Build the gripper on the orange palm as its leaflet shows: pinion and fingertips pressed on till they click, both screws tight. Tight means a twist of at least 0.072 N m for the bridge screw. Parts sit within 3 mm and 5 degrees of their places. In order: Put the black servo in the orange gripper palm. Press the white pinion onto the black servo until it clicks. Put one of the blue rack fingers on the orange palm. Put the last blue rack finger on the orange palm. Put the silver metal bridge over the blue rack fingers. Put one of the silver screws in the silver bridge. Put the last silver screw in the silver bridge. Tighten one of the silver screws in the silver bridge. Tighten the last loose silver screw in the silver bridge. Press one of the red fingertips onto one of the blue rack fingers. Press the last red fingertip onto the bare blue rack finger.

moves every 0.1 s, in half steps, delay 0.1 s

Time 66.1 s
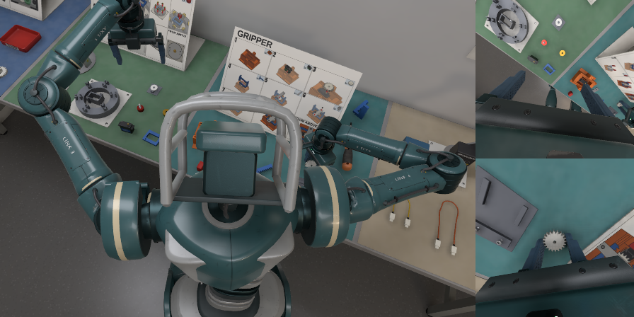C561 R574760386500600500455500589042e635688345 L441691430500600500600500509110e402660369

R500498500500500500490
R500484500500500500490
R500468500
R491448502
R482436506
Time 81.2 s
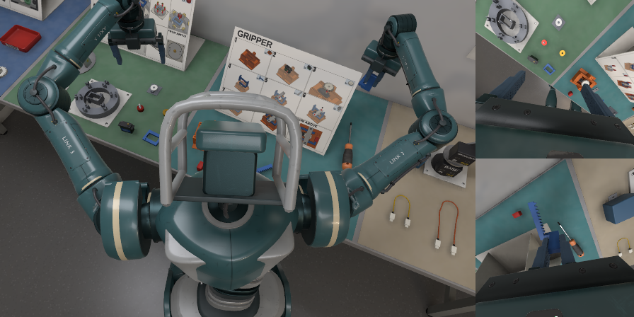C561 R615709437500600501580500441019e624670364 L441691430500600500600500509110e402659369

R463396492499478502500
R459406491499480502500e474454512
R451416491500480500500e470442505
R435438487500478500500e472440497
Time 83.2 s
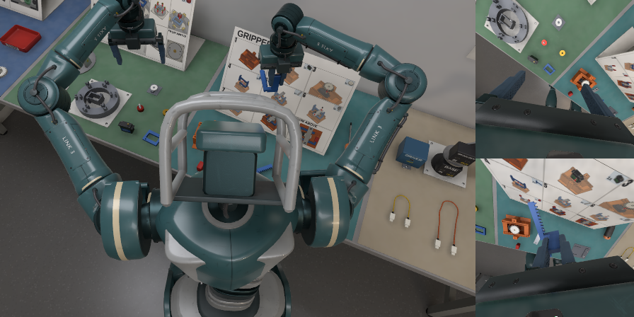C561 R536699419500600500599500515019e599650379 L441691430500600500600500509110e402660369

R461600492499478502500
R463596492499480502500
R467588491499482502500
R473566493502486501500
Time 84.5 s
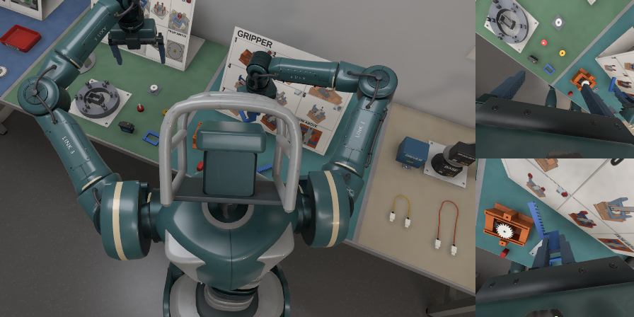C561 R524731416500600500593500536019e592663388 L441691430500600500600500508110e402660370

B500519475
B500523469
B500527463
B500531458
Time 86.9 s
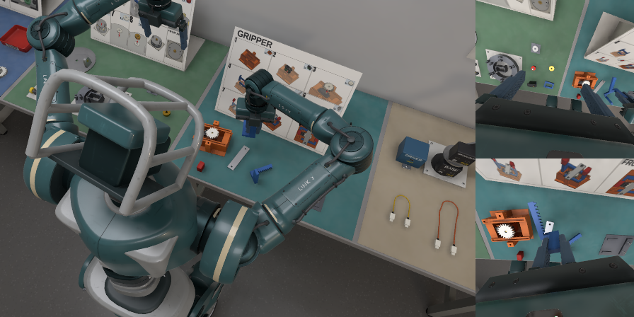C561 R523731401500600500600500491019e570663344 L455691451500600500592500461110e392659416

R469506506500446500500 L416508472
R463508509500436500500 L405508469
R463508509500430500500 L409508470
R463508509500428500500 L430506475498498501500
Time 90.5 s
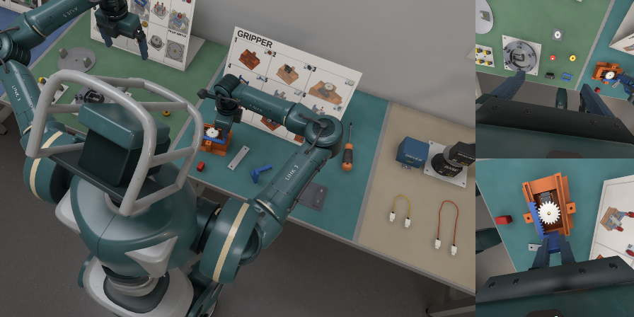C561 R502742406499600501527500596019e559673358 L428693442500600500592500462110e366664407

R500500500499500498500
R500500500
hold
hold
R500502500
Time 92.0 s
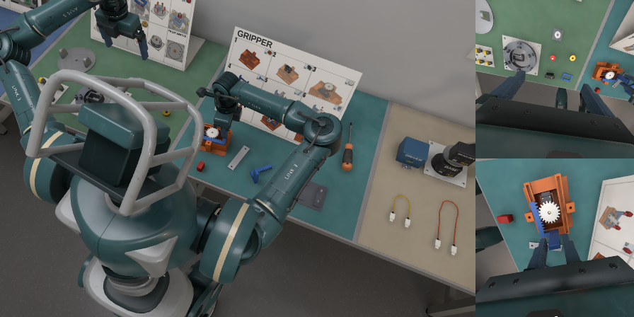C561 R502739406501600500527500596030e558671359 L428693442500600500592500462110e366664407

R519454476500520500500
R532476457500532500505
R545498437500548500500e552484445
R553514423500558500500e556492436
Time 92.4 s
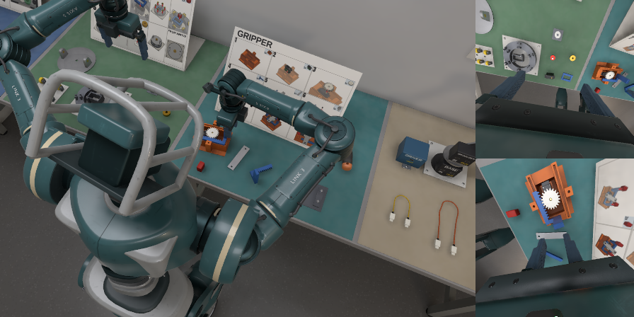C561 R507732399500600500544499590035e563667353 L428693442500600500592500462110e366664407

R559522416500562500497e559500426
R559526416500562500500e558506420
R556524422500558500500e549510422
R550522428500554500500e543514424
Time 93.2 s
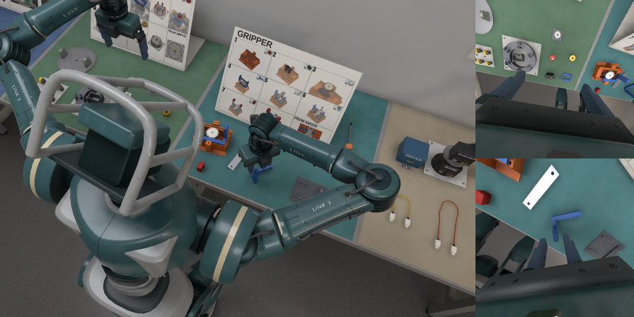C561 R526739372500600501592500540032e582668325 L428693442500600500592500462110e366664407

hold
hold
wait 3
R500508500
R500518500
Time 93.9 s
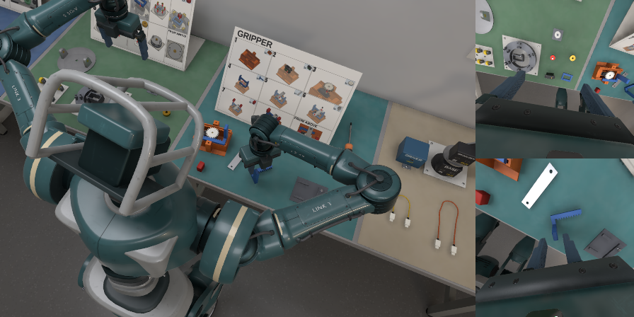C561 R526740371500600500592500539032e583669324 L428693442500600500592500462110e366664407

R500532500500502500500
R499540502500502500500
R500542500
R500538500
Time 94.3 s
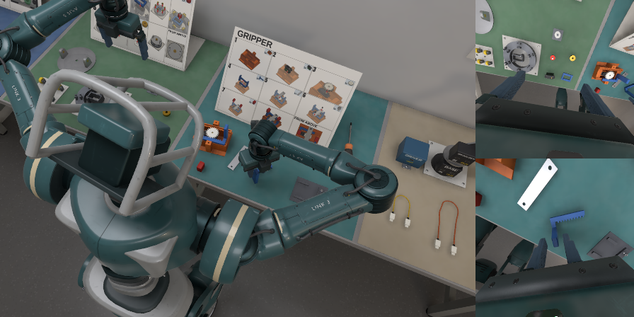C561 R526747372500600500592500538032e583672326 L428693442500600500592500462110e366664407

R500528500
R500516500
R500506500
hold
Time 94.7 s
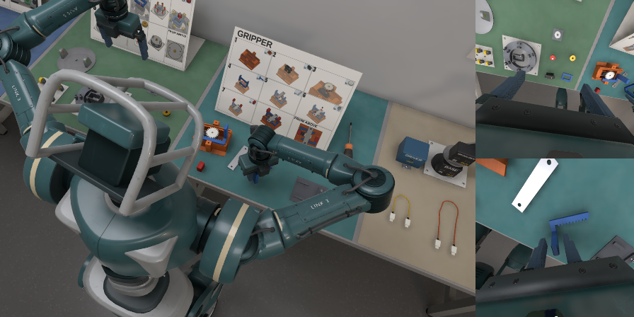C561 R526752371500600500592500538032e583675327 L428693442500600500592500462110e366664407

hold
R500500500500500500468
hold
hold
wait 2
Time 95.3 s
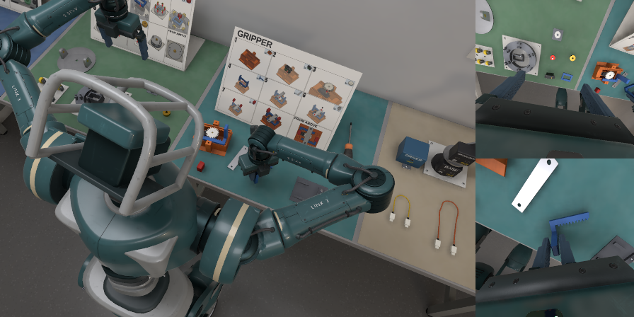C561 R527752371500600500592500538014e583675327 L428693442500600500592500462110e366664407

hold
R500492500
R500476500
R497456505e497474497
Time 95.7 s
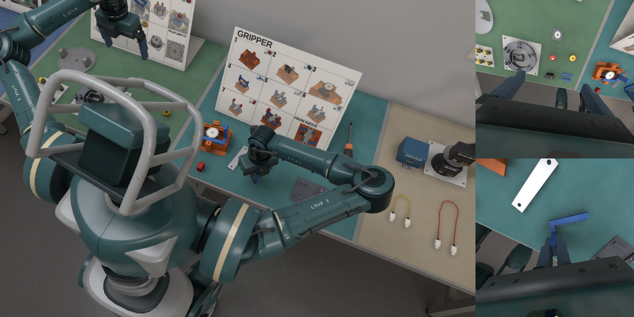C561 R526751371500600500592500538009e583674327 L428693442500600500592500462110e366664407

R491440510e494464500
R485440517
R482454520
R485472517
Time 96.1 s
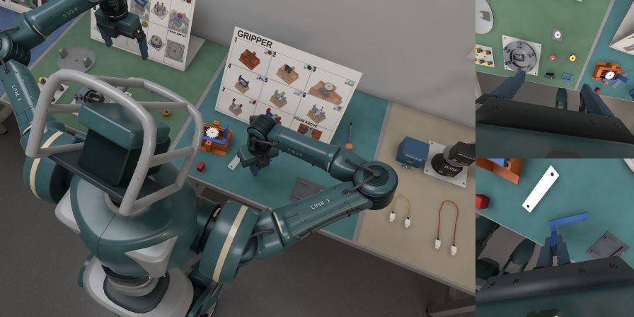C561 R525740373500600500592500538009e581668327 L428693442500600500592500462110e366664407

hold
R498498501
hold
hold
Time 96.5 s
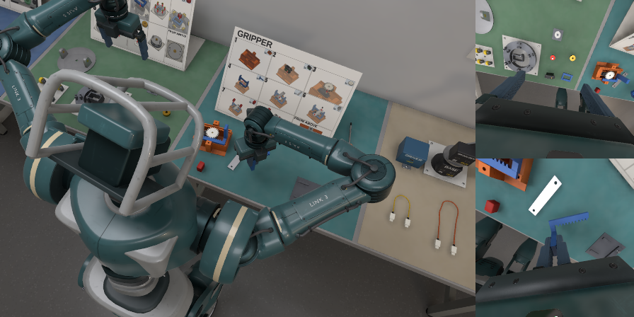C561 R523737375500600500592500538009e580667329 L428693442500600500592500462110e366664407

hold
R489492510
R475480523
R457464538
R441452553
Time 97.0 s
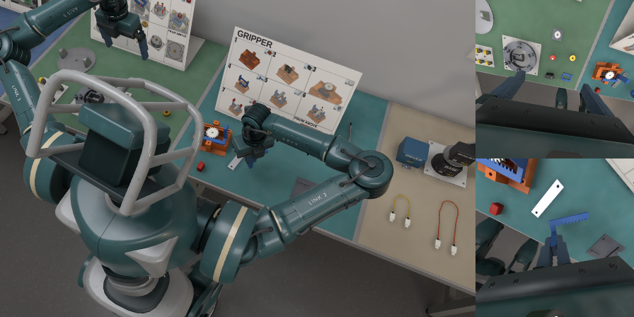C561 R520735378500600500592500538009e578666332 L428693442500600500592500462110e366664407

R428444560500502500500
R426440563500506500500e433462567
R425440565500514500500e428462562
R425442565502524501500e423466556
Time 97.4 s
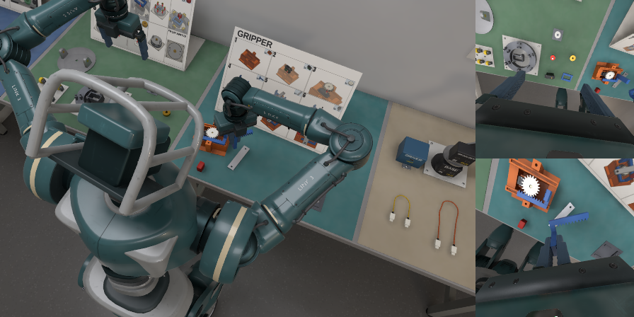C561 R506724389500600499593500536009e567659346 L428693442500600500592500462110e366664407

R428460560502536501500e425476551
R433484557500544500500e428486547
R441526551500546500500
R448564542502546501500
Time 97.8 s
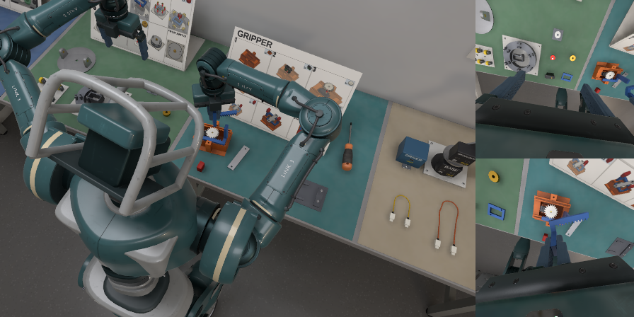C561 R491715403500600499599500513009e551654358 L428693442500600500592500462110e366664407

R455584536502544501500
R463586532502540501500
R474570522502530501500
R484546512500518500500
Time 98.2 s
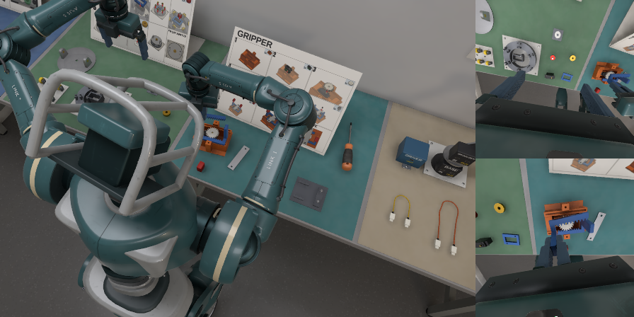C561 R481730411500600499598500481009e539660367 L428693442500600500592500462110e366664407

R494522507
R499508502500502500500
hold
hold
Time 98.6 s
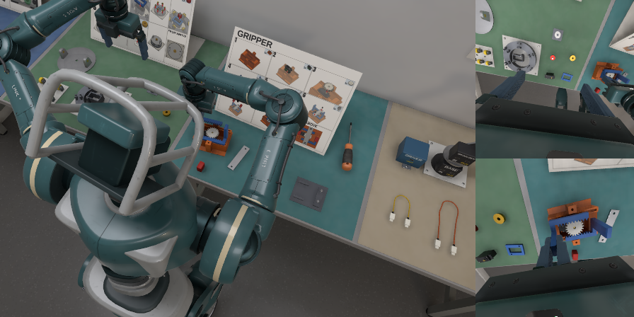C561 R479736413500600499596500473009e537663369 L428693442500600500592500462110e366664407

R500500500
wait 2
R505506503501500498500
R513512507501500496500
R514518510499500496500
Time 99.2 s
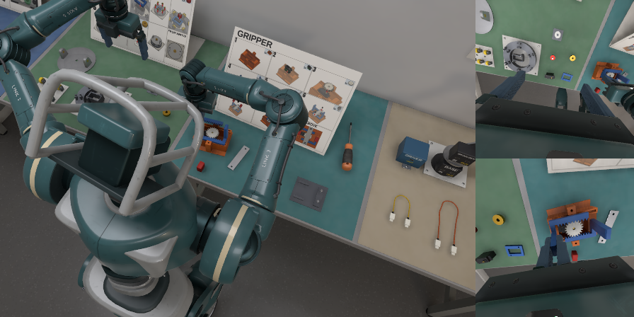C561 R480737413501600500596499472009e537663369 L428693442500600500592500462110e366664407

R512518509499500496500
R507516506
R503516503
R502518501
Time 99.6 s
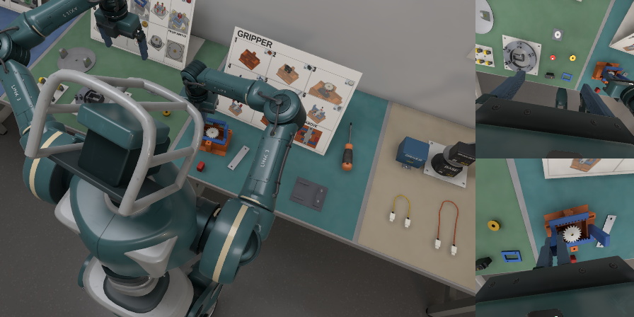C561 R482739415504600500596496472009e536665370 L428693442500600500592500462110e366664407

R502520499
hold
R503520497
hold
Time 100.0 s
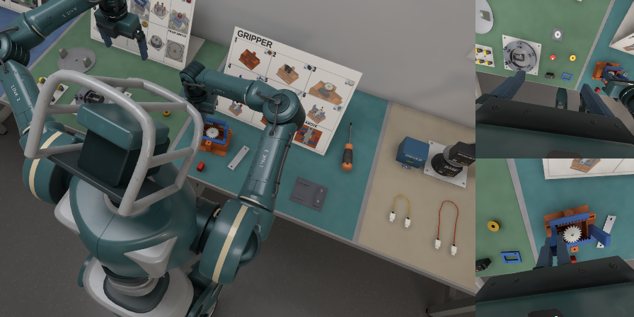C561 R482740415505600501596496472009e535665370 L428693441500600500592500462110e366664407

R503520495
R503520497
hold
R504522499497500505500
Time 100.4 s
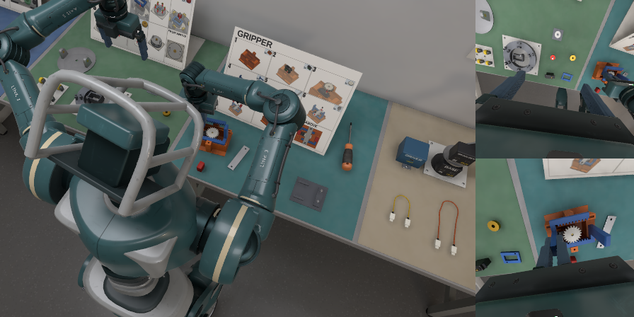C561 R482740415505600501596496472009e536664370 L428693442500600500592500462110e366664407

R504522499498500508500
R505524497497500510500
hold
hold
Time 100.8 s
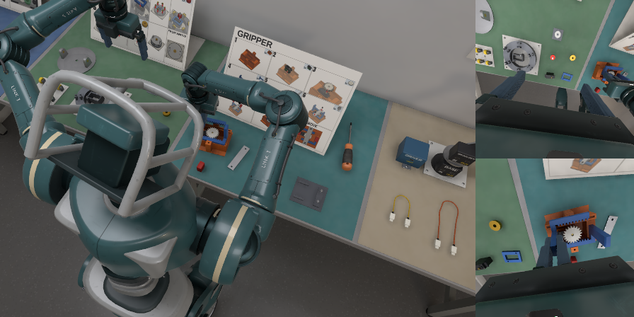C561 R482740415502600503596499472010e537664369 L428693441500600500592500462110e366664407

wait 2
R504520499
R502512499
R502502499
R502492501
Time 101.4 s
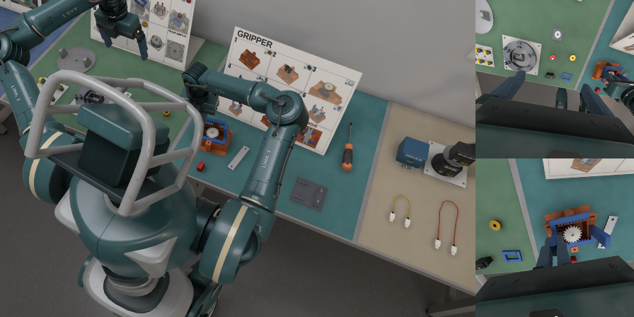C561 R482740415502600502596499473010e538665369 L428693442500600500592500462110e366664407

R502488501497500503500
R502486501
hold
hold
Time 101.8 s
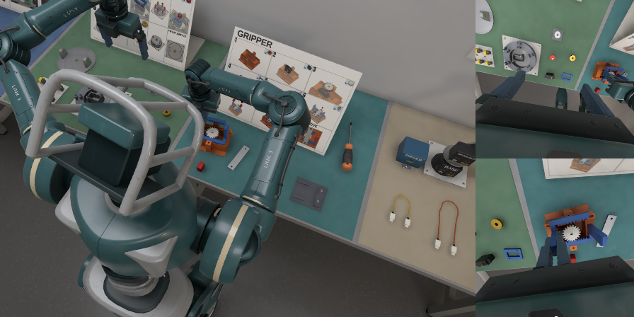C561 R482738415500600500596500473009e539664368 L428693442500600500592500462110e366664407

hold
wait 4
R493504496499500498500
R486508492
R482510489499500498500
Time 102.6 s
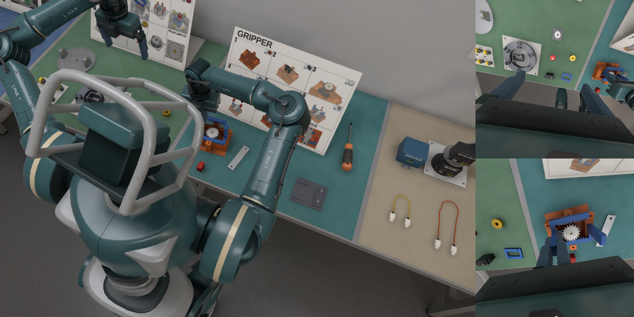C561 R482738414500600500596500473009e538664369 L428693442500600500592500462110e366664407

R486512490499500498500
R491512494
R496512499
R500510500
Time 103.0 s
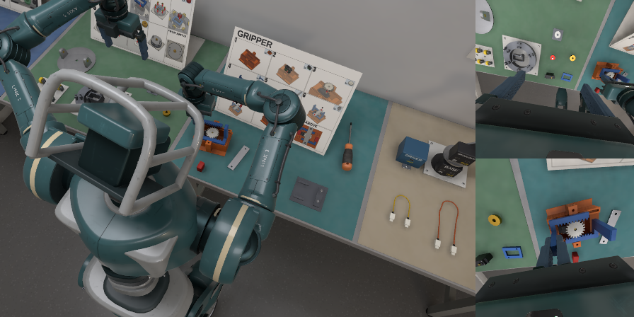C561 R479740413502600499596498473009e536665370 L428693442500600500592500462110e366664407

R500508500
R501508498
R499508496
hold
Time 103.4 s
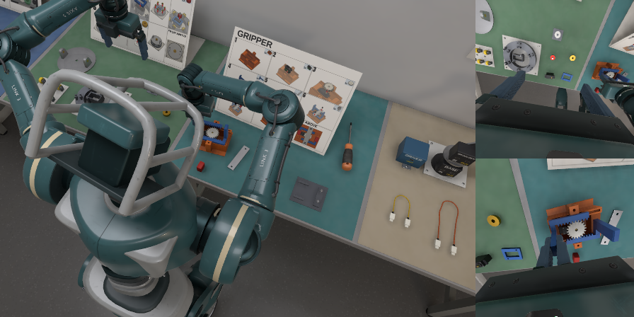C561 R479741413503600499596497472009e535665370 L428693442500600500592500462110e366664407

R500506494
R501504498498502501500
hold
R502506501499500502500
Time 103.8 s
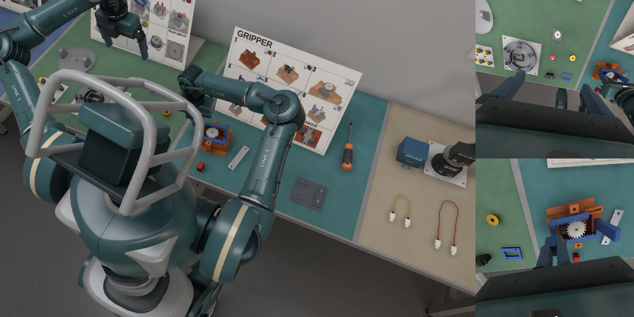C561 R479741412502600499596498472009e536665370 L428693442500600500592500462110e366664407

R502506501499500504500
R502508501498500506500
R502508501501500504500
hold
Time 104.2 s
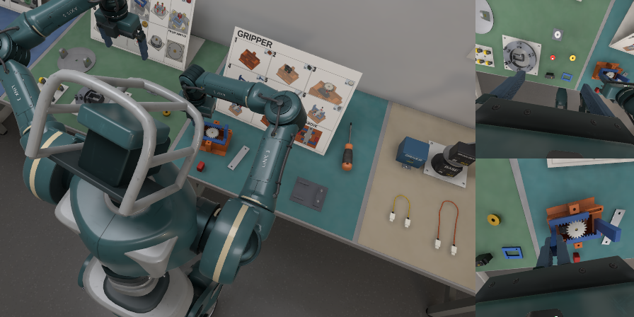C561 R479741412500600499596500472009e537666370 L428693442500600500592500462110e366664407

R502508501499500502500
hold
R502508501498500501500
hold
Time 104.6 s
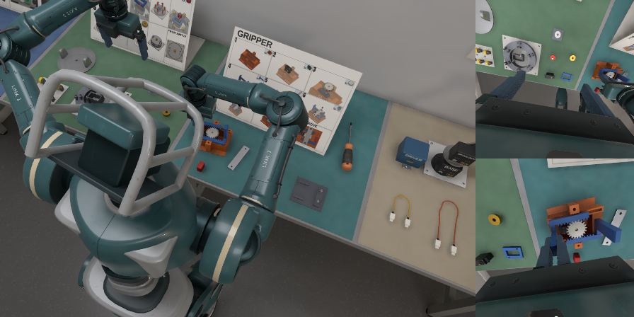C561 R479741412499600500596501472009e537666369 L428693442500600500592500462110e366664407

hold
R500506500498500499500
R500504500499500498500
R499504502497500495500
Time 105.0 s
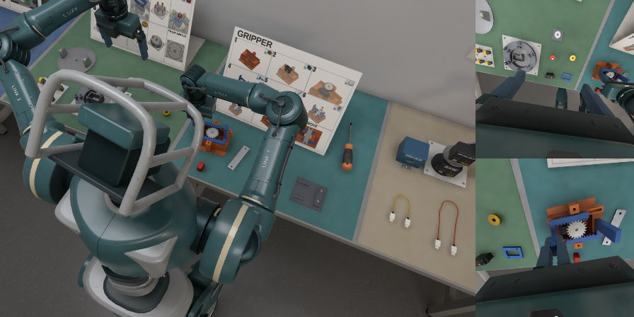C561 R479741412499600500596501472009e537666369 L428693442500600500592500462110e366664407

R499502502497500495500
R501502502
R503502505
hold
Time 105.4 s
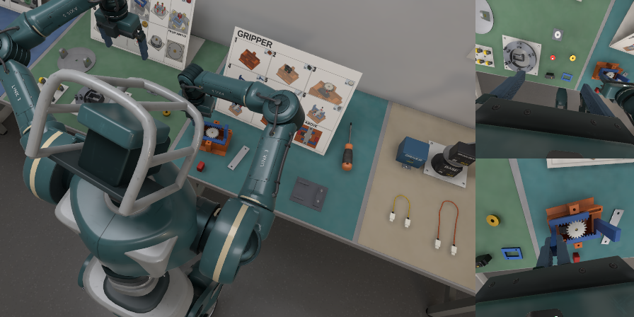C561 R479741412502600498596498472009e535666370 L428693442500600500592500462110e366664407

R501500502
hold
R500500500
R499500498
hold
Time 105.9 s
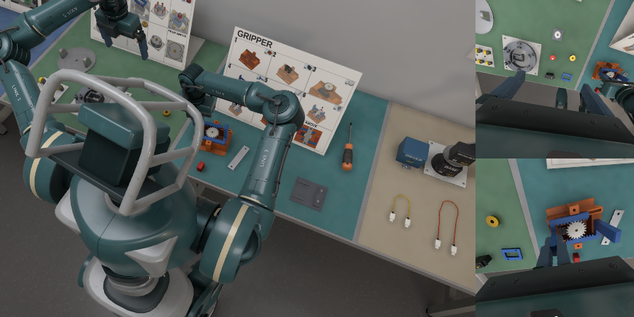C561 R479742413502600498596498472009e535666370 L428693442500600500592500462110e366664407

R499500496
hold
R499502496
hold
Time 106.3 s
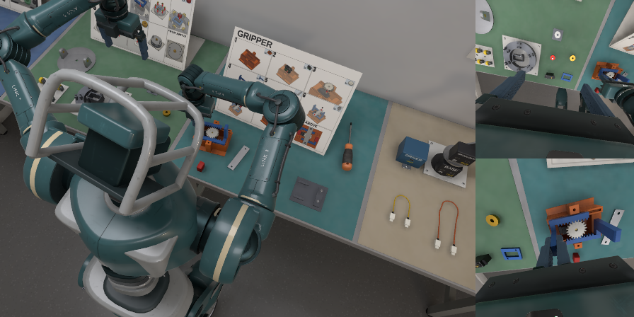C561 R479742412502600499596498472009e536666370 L428693442500600500592500462110e366664407

R501502498499500504500
R502502501501500504500
R502504501501500504500
R501502502501500504500
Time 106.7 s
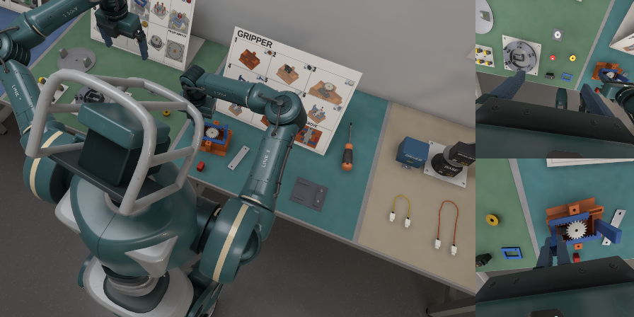C561 R479742412500600499596500472009e537666370 L428693442500600500592500462110e366664407

hold
hold
R500500500
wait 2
R500502500
R500504500500500500514
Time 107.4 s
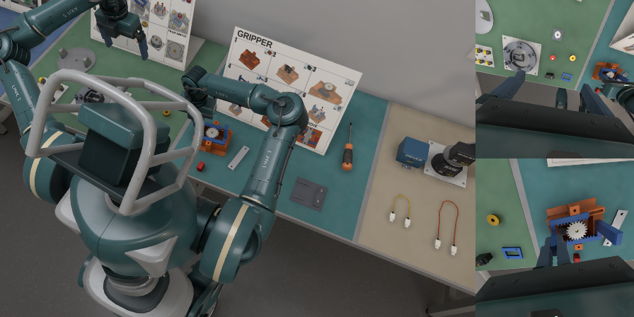C561 R479742412498600499596502472009e538667369 L428693442500600500592500462110e366664407

R500504500500500500511
hold
hold
hold
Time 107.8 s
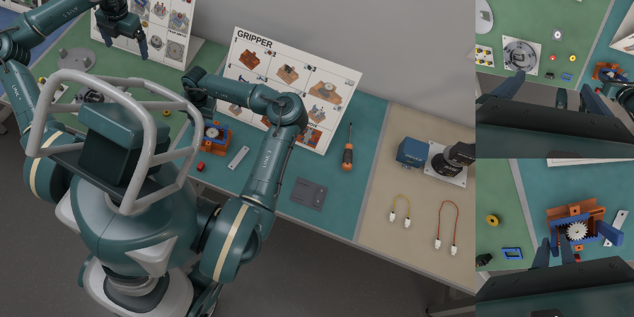C561 R479743412498600499596502472020e538667370 L428693442500600500592500462110e366664407

hold
R500488500
R500472500
R503452497
R507442489501502498500
R520446470502506499500e524452473
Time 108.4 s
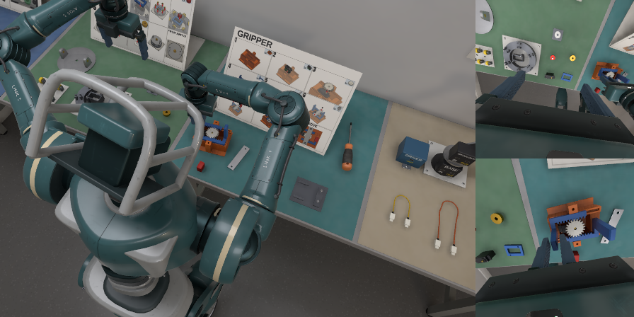C561 R479737412498600499596502472020e538664368 L428693442500600500592500462110e366664407

R534460451505510497520e541454463
R548482434505514497500e555464456
R558502428503516497500
R567526441505516495500
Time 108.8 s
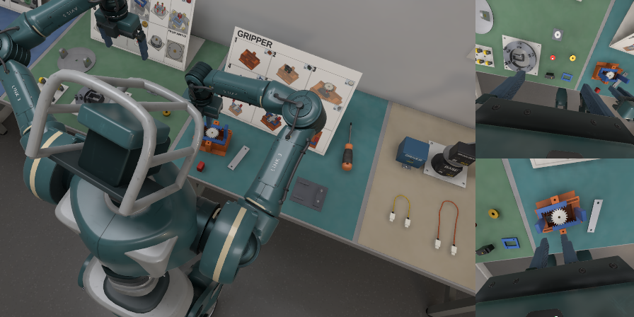C561 R486729402500600502594501466030e546655361 L428693442500600500592500462110e366664407

R573544459505516495500
R576558477505516497500
R577566489505516497500
R570570494505516497500
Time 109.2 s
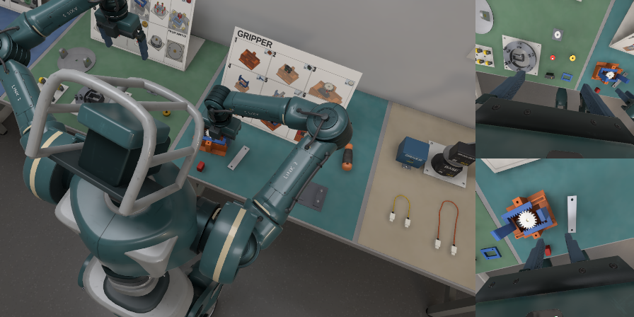C561 R501737393503600507589500455040e559655353 L428693442500600500592500462110e366664407

R555566496505514497500
R533552498505510497500
R515534500503506497500
R504516499
